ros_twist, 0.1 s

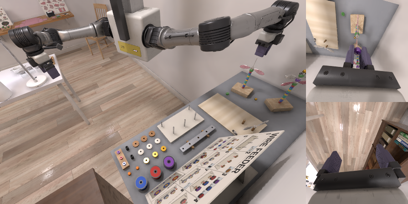R 559 -81 1087, 0 0 -100, 0 100 0, 94. L -121 719 1064, 0 -1 -100, -94 33 0, 17. Base. Camera 693 727 1450, -50 -48 -72, -61 79 -10

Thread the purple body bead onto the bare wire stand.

right_twist: {linear: {x: 0.000, y: 0.000, z: 0.000}, angular: {x: 0.00, y: 0.00, z: 0.00}}
right_gripper: {position: 0.094}
left_twist: {linear: {x: 0.000, y: 0.000, z: -0.021}, angular: {x: 0.00, y: 0.00, z: 0.00}}
left_gripper: {position: 0.014}
cmd_vel: {linear: {x: 0.000, y: 0.000}, angular: {z: 0.00}}
